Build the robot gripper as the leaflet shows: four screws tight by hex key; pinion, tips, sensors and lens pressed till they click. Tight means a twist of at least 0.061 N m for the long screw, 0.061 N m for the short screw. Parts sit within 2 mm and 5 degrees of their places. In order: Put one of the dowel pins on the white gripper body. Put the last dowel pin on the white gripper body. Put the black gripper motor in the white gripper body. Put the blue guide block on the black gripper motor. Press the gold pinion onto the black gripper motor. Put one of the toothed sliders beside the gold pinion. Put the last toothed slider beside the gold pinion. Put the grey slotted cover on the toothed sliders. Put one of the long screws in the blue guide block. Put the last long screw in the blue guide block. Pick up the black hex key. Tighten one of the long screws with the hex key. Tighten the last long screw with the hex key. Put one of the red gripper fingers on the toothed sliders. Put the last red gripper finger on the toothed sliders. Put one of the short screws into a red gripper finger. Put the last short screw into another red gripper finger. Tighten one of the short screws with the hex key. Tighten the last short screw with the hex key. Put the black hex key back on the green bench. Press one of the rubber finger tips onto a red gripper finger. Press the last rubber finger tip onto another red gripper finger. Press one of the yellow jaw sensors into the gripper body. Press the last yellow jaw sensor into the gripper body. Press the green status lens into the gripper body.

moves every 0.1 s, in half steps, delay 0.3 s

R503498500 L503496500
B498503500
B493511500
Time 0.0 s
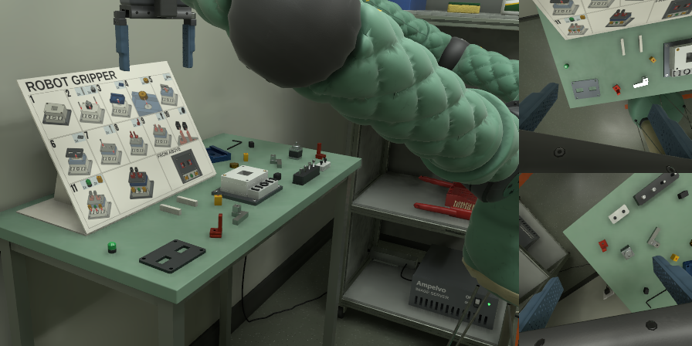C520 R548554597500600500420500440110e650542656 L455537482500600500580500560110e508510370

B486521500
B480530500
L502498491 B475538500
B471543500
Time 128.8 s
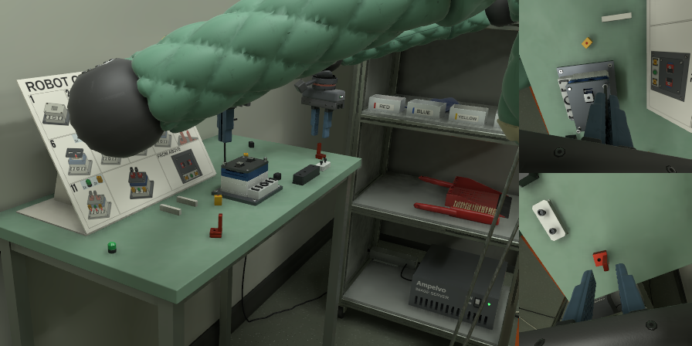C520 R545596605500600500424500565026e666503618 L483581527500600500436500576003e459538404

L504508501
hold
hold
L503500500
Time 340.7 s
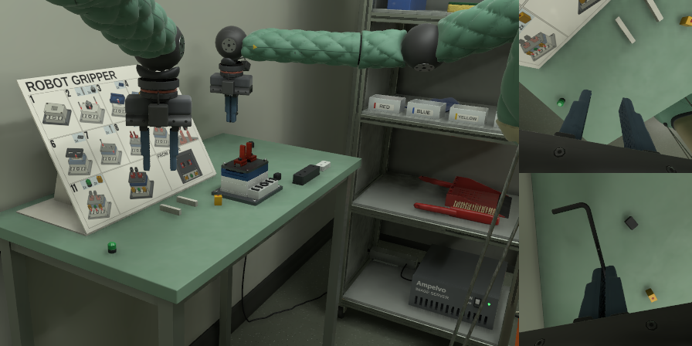C520 R482597619502600505596499470003e605534585 L457582476500600500599500514035e457483357

R501522498
hold
hold
hold
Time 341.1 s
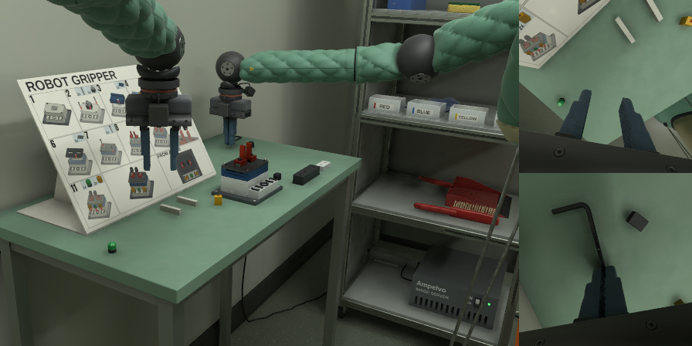C520 R482610619500600500590500457003e603538582 L457581476500600500599500514035e457483357

R504500498
R504502498
R504504498
R503504500
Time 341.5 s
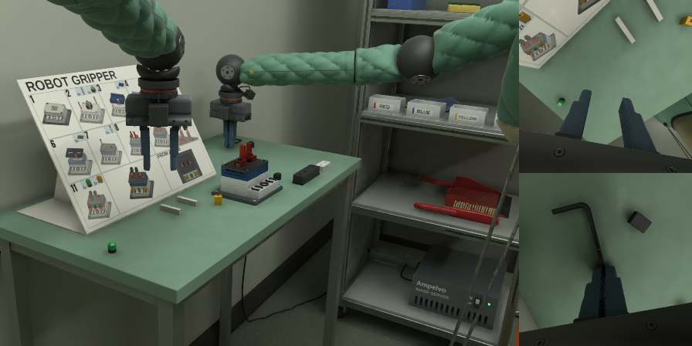C520 R482610619500600500590500457003e603538582 L457581476500600500599500514035e457483357

hold
R504496498
hold
hold
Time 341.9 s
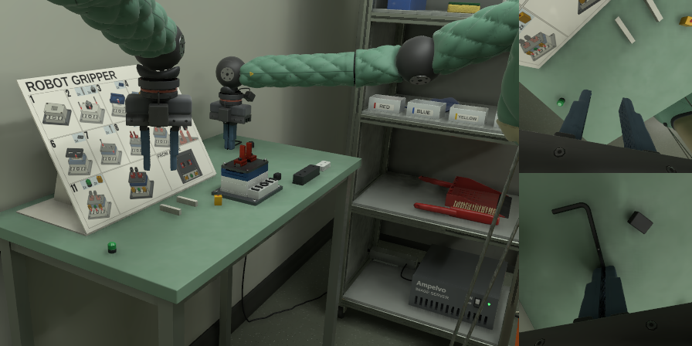C520 R482612619500600500590500457003e603538581 L457581476500600500599500514035e457482357

hold
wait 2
R503496500500500500534
hold
hold
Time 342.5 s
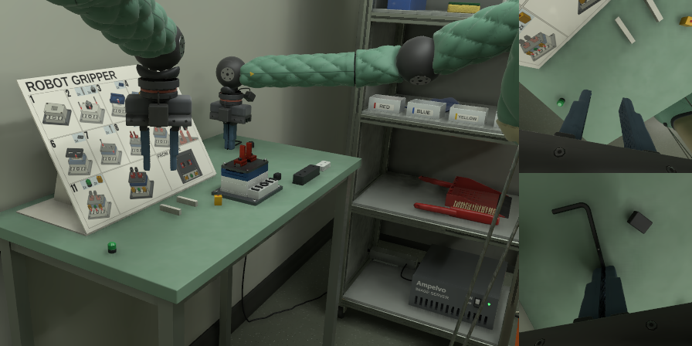C520 R482612619500600500590500457003e603538581 L457581476500600500599500514035e457483357

hold
R503492500
R504476501
R504460501500498500500
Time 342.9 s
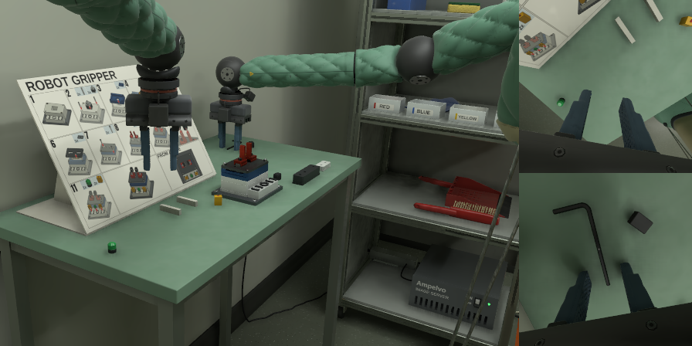C520 R482612619500600500590500457037e603538581 L457581476500600500599500514035e457483357

R506460499500480500500
R506468499499456502500
R510472503500436500500
R516474505500424500500
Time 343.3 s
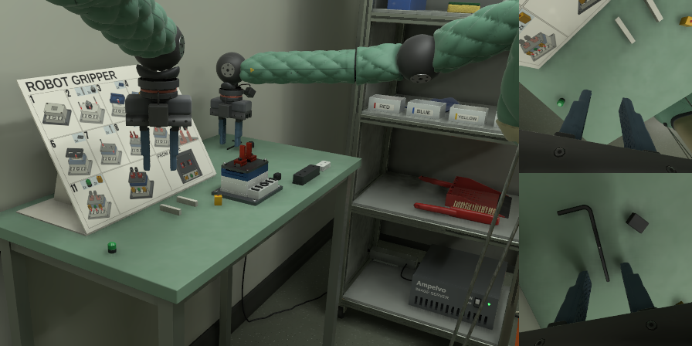C520 R482606620500600500591500459037e604536583 L457581476500600500599500514035e457482357

R521480506500416500500
R522484507500416500500
R522488507500414500500
R522490507500412500500
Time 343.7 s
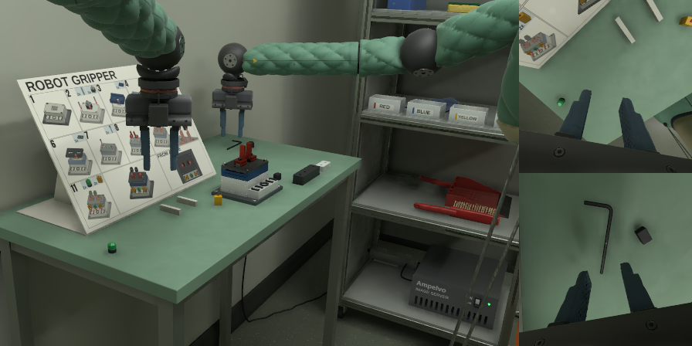C520 R485601620500600500599500517037e608533588 L457581476500600500599500514035e457483357

R524494508500412500500
R524496508500412500500
R524496508499412502500e496498502
R526496509500412500500
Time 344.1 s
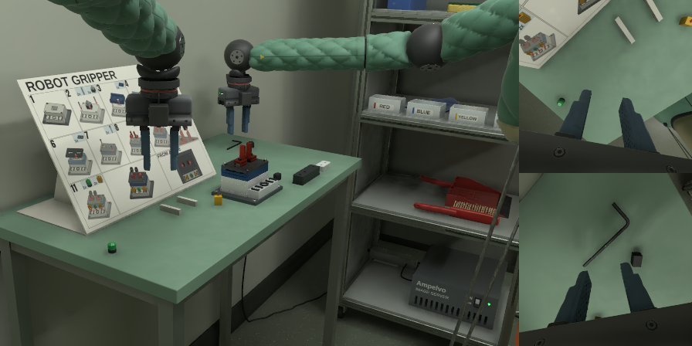C520 R488600622500600501574500567037e613530592 L457581476500600500599500514035e457483357

R525498506500420500500
R526498509500424500500
R523500510500436500500
R519504504498452499500
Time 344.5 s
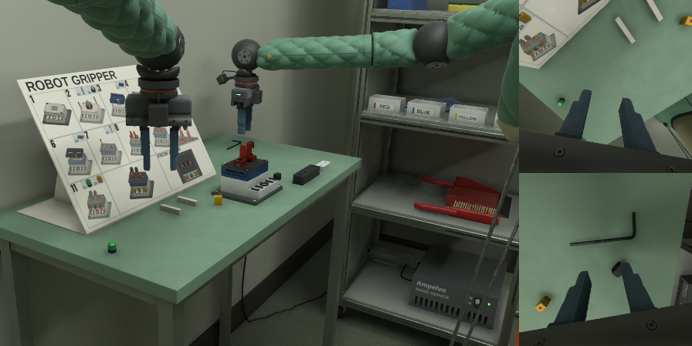C520 R493600624500600501517499598037e618528596 L457581476500600500599500514035e457482357

R515508504498468499500
R510510503500480500500
R504506501
hold
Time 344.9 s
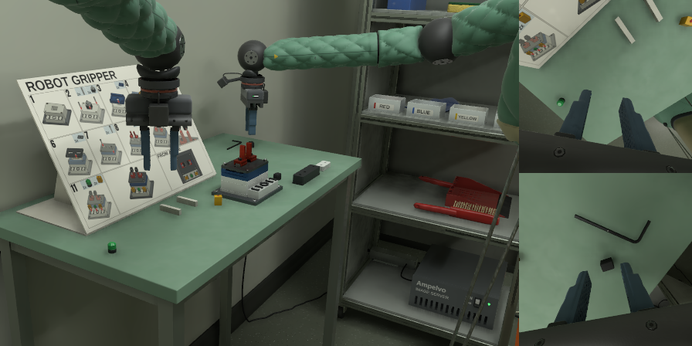C520 R497601626500600500472500596037e621527598 L457581476500600500599500514035e457482357

hold
hold
R504506498499498502500
R503518500
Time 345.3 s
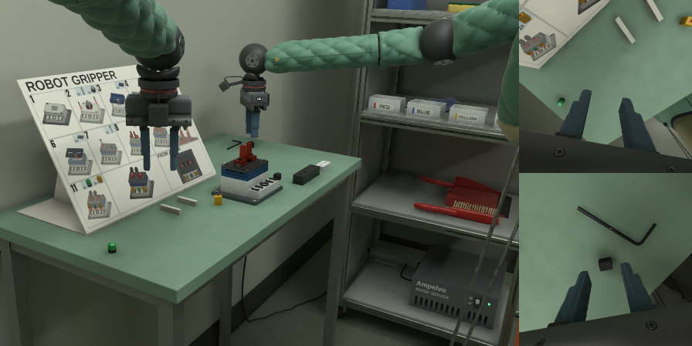C520 R498603626500600500469500595037e621528598 L457581476500600500599500514035e457482357

R504528501500498500500
R503528500
R503524500
R501514498
R502506497
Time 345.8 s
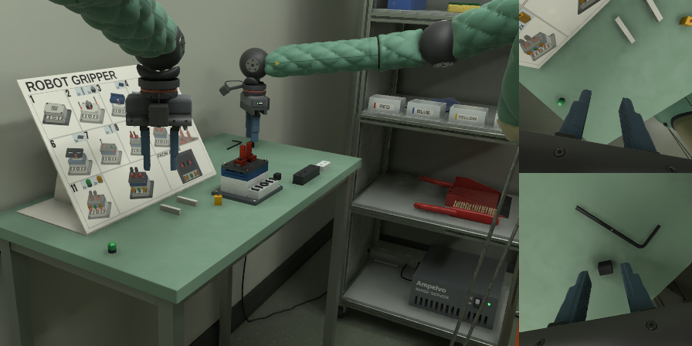C520 R498608626500600500467500595037e620530596 L457581476500600500599500514035e457482357

hold
hold
R503496500
R503496500500500500463
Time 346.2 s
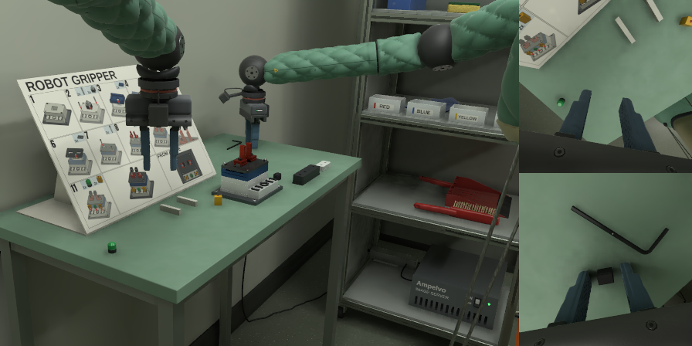C520 R498611626500600500467500595037e620531596 L457581476500600500599500514035e457482357

hold
hold
hold
hold
hold
